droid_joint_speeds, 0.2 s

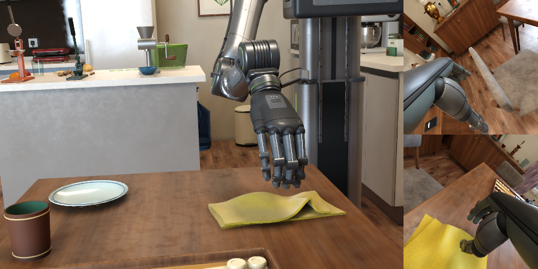R joints 23 18 86 21 -72 -2, 710 -332 91, -1 0 -100, 99 14 -1, 51, tips 18 21 148, 25 89 149, 5 90 149, -15 91 145, -33 93 130. L joints 31 12 96 9 -89 10, 728 266 197, 0 0 -100, -100 0 0, 114, tips 18 13 147, 25 -124 148, 5 -124 149, -15 -125 145, -33 -123 122. Torso joints 825. Camera 1608 -524 368, -98 4 -21, 5 100 -4

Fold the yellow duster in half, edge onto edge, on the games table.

[-0.07, 0.03, 0.06, 0.47, 0.00, -0.68, 0.56, 0.000, 0.000, 0.000, 0.000, 0.000, 0.000, 0.000, 0.000, 0.000, 0.000, 0.000, 0.000, 0.000, 0.000, 0.000, 0.00, 0.00, 0.00, 0.00, 0.00, 0.00, 0.00, 0.000, 0.000, 0.000, 0.000, 0.000, 0.000, 0.000, 0.000, 0.000, 0.000, 0.000, 0.000, 0.000, 0.000, 0.000, 0.000]
